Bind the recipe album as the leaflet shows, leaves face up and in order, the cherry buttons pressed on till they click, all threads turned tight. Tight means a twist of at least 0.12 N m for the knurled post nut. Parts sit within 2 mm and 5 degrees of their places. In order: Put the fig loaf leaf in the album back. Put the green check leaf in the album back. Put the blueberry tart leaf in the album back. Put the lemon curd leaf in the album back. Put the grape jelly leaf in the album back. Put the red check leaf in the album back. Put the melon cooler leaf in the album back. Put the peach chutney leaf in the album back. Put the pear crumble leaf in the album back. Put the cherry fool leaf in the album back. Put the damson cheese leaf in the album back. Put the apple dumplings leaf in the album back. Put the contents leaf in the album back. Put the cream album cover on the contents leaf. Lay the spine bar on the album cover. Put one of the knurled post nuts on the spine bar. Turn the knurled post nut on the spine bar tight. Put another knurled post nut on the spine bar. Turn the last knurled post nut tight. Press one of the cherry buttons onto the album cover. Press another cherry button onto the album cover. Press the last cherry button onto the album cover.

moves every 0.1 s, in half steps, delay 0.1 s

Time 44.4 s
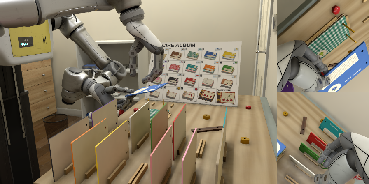C514 R497531420470595513591532475024t515530634i525571635m507571635r489571632e410489377 L488558466591479464477403500000t517458634i525443636m506445634r488447631e463553559

R452518406491502477500 L499538502506502521500t500484494
R452516406491502477500 L499520504503500512500t500484494
R451520404489500478500e397500467 Lt500484494
R452526406489500478500e397498474 Lt500484494
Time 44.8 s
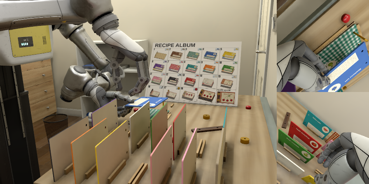C514 R488535399486599507595515473024t515530634i525571635m507571635r489571632e389491367 L488566466592495462492400495000t517458634i525443636m506445634r488447631e461555559

R461544422493502481500 Lt500484494
R473572451494502487500 Lt500484494
R487572477 Lt500484494
R496542493499500498500 Lt500484494
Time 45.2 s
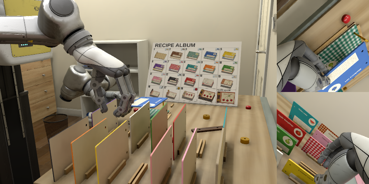C514 R480544383499600501596501472024t515530634i525571635m507571635r489571632e371493363 L488566466592495462493400495000t517458634i525443636m506445634r488447631e461555560

Lt499484494
L499498502t499484494
Lt499484494
Lt499484494
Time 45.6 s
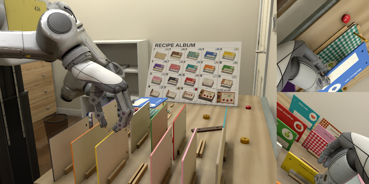C514 R480550382500600501596500472024t515530634i525571635m507571635r489571632e370496363 L488566466593495462493400495000t517458634i525443636m506445634r488447631e461555560

Lt499484494
R500496506 L501498504t499484494
R500496506 Lt499484494
Lt499484494
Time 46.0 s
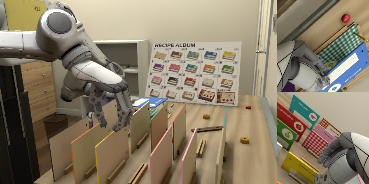C514 R480550382500600501596500472024t515530634i525571635m507571635r489571632e370496363 L488566466593495462493400495000t517458634i525443636m506445634r488447631e461555559

Lt499484494
Lt499484494
R499500502 L500498506t498484494i498512495
R501518502498500499500 L506500521501498502500t498484494
R501536504 L512500536502496506500t498484494
R501544504 L513500532502496506500t498484494i497511495
